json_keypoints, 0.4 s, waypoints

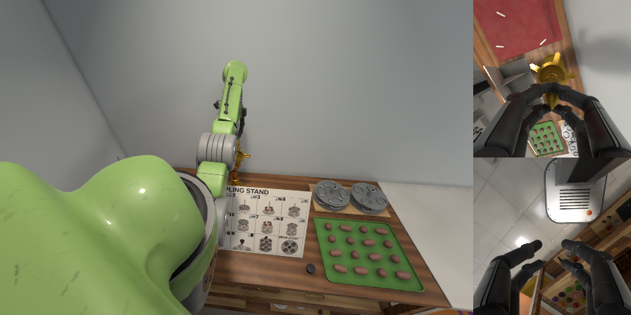R 192 -176 808, 0 0 -100, 0 100 0, 29, tips 18 -23 147, 18 23 146, -18 23 146, -18 -23 147. L 506 578 1187, 0 0 -100, 91 41 0, 0, tips 19 4 145, 18 -5 146, -18 -4 146, -18 5 145. Base. Head 50 42. Camera 86 65 1654, 48 57 -67, 77 -64 0
{"right": {"points": [192.4, -176.2, 928.0, 192.2, -200.9, 808.0, 192.2, -151.4, 808.0], "thumb": [18.4, -22.8, 146.6], "index": [18.4, 22.6, 146.3], "middle": [-18.4, 22.6, 146.3], "ring": [-18.4, -22.6, 146.6]}, "left": {"points": [507.0, 577.8, 1307.3, 515.6, 581.8, 1187.2, 497.4, 573.6, 1187.3], "thumb": [19.0, 4.3, 145.1], "index": [18.4, -4.8, 145.8], "middle": [-18.4, -4.3, 146.1], "ring": [-18.4, 4.8, 144.9]}, "base": [0.0, 0.0, 0.000], "head": [0.871, 0.733]}

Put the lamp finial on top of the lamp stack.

{"right": {"points": [192.2, -176.0, 928.2, 191.9, -200.7, 808.2, 191.9, -151.3, 808.2], "thumb": [18.4, -23.0, 146.6], "index": [18.4, 22.8, 146.3], "middle": [-18.4, 22.8, 146.3], "ring": [-18.4, -22.7, 146.5]}, "left": {"points": [506.9, 578.6, 1307.1, 516.2, 578.2, 1187.0, 496.2, 578.9, 1187.1], "thumb": [17.9, -22.3, 126.7], "index": [18.4, 36.0, 114.6], "middle": [-18.4, 35.3, 114.7], "ring": [-18.4, -33.6, 115.8]}, "base": [-0.1, 0.0, 0.000]}
